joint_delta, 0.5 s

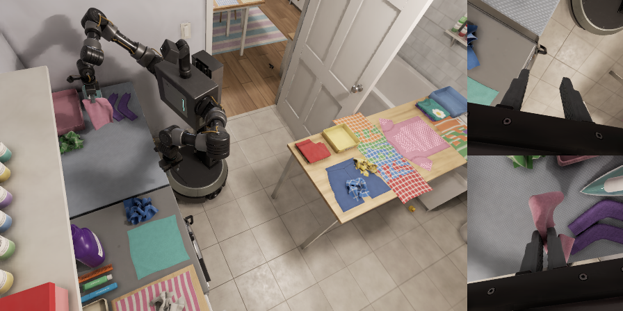R joints 144 32 -124 113 -72 31 4, 488 -274 1122, 14 -6 -99, -35 -94 0, 8. L joints 133 47 -123 131 -72 21 78, 407 317 1002, 0 0 -100, -100 4 0, 44. Torso joints 679. Base. Camera 761 973 2238, -45 -34 -83, -71 70 9

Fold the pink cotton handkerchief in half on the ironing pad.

R500511480468491492447498 L500499500500500500501500 B500500500
